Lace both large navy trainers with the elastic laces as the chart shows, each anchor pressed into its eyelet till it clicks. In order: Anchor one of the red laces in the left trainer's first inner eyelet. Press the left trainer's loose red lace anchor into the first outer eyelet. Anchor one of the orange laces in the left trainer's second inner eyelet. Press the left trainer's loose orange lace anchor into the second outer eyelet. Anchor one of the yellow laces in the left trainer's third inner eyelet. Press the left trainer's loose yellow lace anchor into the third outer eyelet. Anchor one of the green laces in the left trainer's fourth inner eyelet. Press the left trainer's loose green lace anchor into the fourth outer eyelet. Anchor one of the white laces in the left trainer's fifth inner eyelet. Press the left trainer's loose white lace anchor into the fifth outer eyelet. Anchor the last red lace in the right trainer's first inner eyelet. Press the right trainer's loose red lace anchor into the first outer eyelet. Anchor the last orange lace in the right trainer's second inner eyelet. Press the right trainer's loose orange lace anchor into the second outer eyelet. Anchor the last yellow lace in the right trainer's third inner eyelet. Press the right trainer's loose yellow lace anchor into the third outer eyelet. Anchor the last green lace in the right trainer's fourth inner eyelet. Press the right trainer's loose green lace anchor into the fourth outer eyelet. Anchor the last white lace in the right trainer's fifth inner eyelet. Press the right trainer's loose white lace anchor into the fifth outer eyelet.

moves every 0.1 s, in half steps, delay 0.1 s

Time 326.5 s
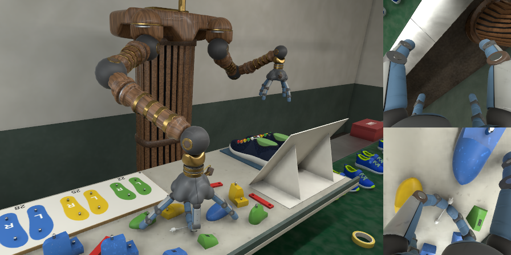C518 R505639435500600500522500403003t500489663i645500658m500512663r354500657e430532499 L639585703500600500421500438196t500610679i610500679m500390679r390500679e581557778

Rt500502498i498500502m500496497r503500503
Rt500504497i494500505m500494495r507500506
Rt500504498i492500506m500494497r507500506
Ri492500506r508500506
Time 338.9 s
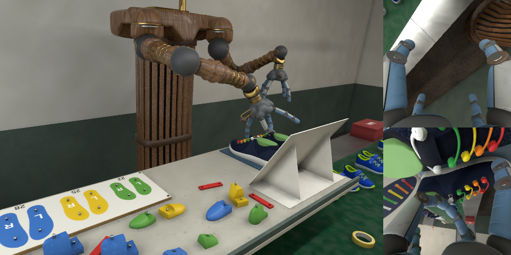C518 R604606583553584508528473592000t500493663i631500668m500508663r369500669e493520508 L639585703500600500421500438196t500610679i610500679m500390679r390500679e581557778

hold
hold
hold
hold
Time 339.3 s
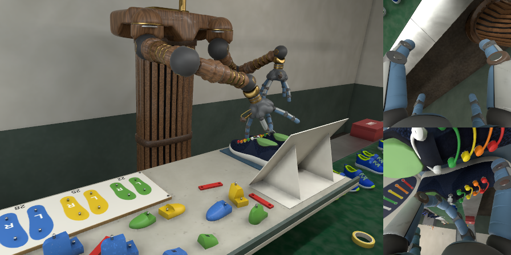C518 R604606583553584508528473592000t500493663i631500668m500508663r369500669e493520508 L639585703500600500421500438196t500610679i610500679m500390679r390500679e581557778

hold
hold
hold
hold
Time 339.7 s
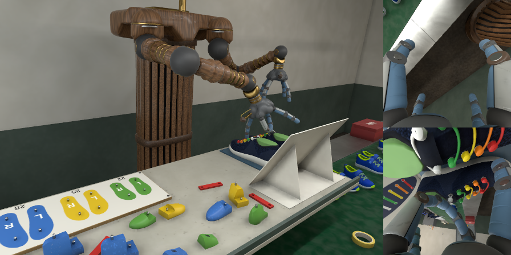C518 R604606583553584508528473592000t500493663i631500668m500508663r369500669e493520508 L639585703500600500421500438196t500610679i610500679m500390679r390500679e581557778

hold
hold
hold
hold
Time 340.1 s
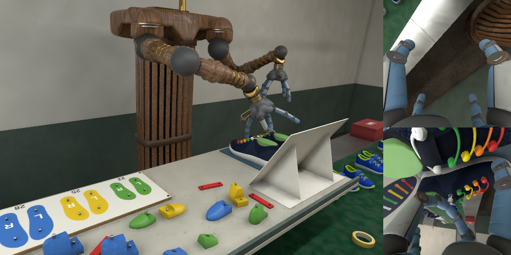C518 R604606583553584508528473592000t500493663i631500668m500508663r369500669e493520508 L639585703500600500421500438196t500610679i610500679m500390679r390500679e581557778

hold
hold
hold
hold
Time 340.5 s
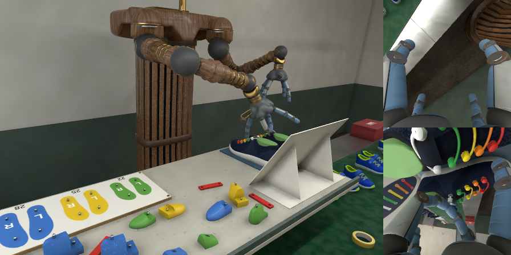C518 R604606583553584508528473592000t500493663i631500668m499508663r369500669e493520508 L639585703500600500421500438196t500610679i610500679m500390679r390500679e581557778

hold
hold
hold
hold
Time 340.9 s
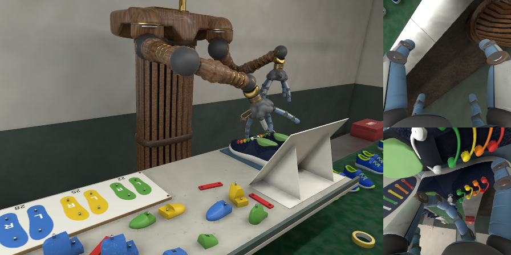C518 R604606583553584508528473592000t500493663i631500668m499508663r369500669e493520508 L639585703500600500421500438196t500610679i610500679m500390679r390500679e581557778

hold
hold
hold
hold
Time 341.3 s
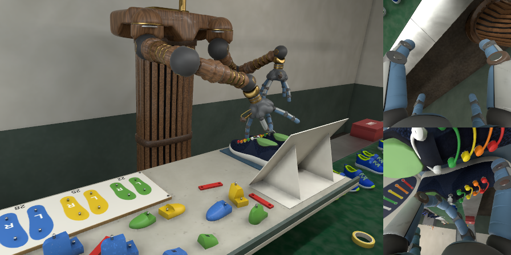C518 R604606583553584508528473592000t500493663i631500668m499508663r369500669e493520508 L639585703500600500421500438196t500610679i610500679m500390679r390500679e581557778

hold
hold
hold
R498500501
